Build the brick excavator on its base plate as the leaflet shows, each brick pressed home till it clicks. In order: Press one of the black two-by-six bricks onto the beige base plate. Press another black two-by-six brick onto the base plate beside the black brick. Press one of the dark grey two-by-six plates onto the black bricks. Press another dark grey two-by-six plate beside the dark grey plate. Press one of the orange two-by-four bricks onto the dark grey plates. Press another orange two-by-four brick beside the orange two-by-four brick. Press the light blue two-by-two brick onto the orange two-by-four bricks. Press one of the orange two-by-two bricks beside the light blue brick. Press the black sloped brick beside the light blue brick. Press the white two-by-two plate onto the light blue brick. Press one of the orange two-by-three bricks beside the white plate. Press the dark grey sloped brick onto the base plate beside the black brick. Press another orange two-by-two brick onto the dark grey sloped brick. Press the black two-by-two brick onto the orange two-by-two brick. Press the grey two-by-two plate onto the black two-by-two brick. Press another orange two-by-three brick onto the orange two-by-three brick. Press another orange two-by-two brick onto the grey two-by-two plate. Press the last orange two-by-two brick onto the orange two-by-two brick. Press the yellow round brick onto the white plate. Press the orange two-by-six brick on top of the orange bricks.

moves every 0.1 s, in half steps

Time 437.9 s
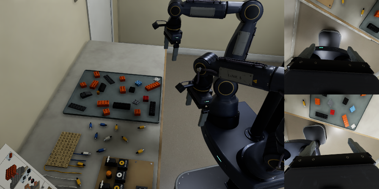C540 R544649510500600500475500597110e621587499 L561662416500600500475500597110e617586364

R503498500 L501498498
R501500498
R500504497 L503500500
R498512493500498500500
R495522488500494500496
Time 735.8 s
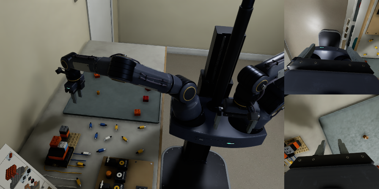C540 R427704484501600500535499594042e489625437 L593662398500600500401500513110e662586430

R516506609500534500500
R515508614500534500500
R515508611499534502500e469528560
R516506606500534500505
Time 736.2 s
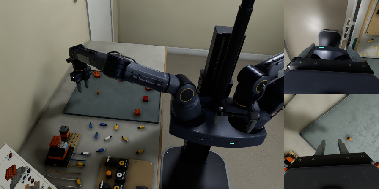C540 R430706508501600500558500581042e482630449 L593662398500600500401500513110e662586430

R516506606502534501500
R518506603502532501500
R520506607500534500500
R519506609500534500497e485540581
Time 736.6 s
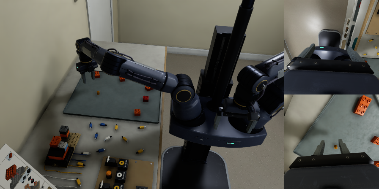C540 R434707530501600499576499565047e478636464 L593662398500600500401500513110e662586430

R519508609499534502500
R517510608500534503500
R518516601502534501507
R515522588502532501500
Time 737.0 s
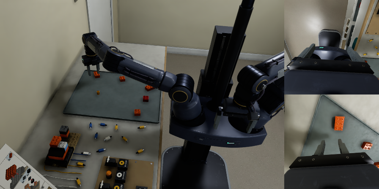C540 R437711552501600499590499544044e477644483 L593662398500600500401500513110e662586430

R514520571502526501500
R511516553500518500500
R509510536500510500500e508526538
R505506522
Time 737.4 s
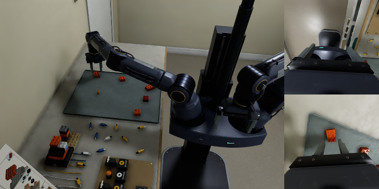C540 R439714562501600499594499533044e479650495 L593662398500600500401500513110e662586430

R502502510
hold
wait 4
R501498498
hold
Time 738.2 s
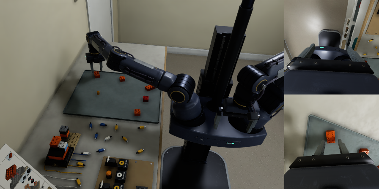C540 R439714563501600499594499533044e479651496 L593662398500600500401500513110e662586430

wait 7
R501500498
R501504498
R501510498
R501514498
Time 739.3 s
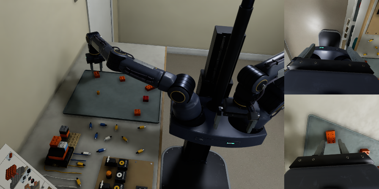C540 R439715563501600499594499533044e479652496 L593662398500600500401500513110e662586430

R500520497502500501500
R500524500
R500522500
R502516501
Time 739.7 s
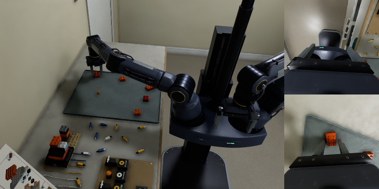C540 R439720563500600500594500533044e479654495 L593662398500600500401500513110e662586430

R503510500
R503506500
hold
hold
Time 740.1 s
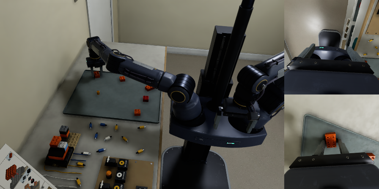C540 R439722563500600500594500533044e478654495 L593662398500600500401500513110e662586430

hold
R503498500500498500460
R503498500500498500460
R501498498500500500460
hold
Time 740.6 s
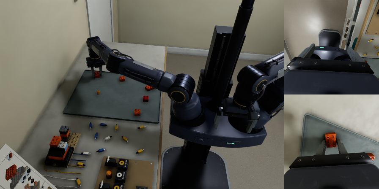C540 R439722563500600500594500534031e478654495 L593662398500600500401500513110e662586430

R500498500500500500469
R502498501
hold
hold
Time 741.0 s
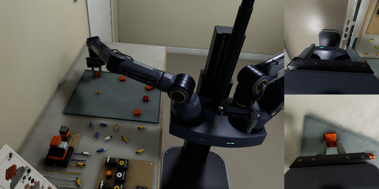C540 R439722563501600500594499534030e479654496 L593662398500600500401500513110e662586430

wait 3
R503490500
R503482497
R503464497
R500452490
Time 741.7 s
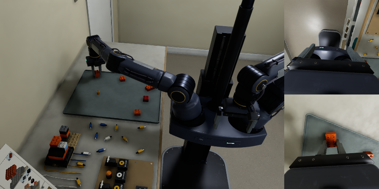C540 R439719562500600500594500534030e479652495 L593662398500600500401500513110e662586430

R498450465
R494458435500502500500e487466434
R489466410500504500500
R486474400500506500500
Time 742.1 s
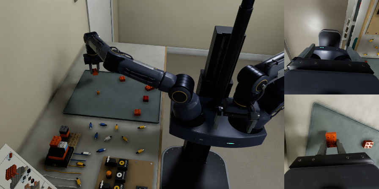C540 R438710553500600500594500533030e477645483 L593662398500600500401500513110e662586430

R483478392500510500500
R484482394498512499500e501472410
R484482394498514499500
R486480395498514499500
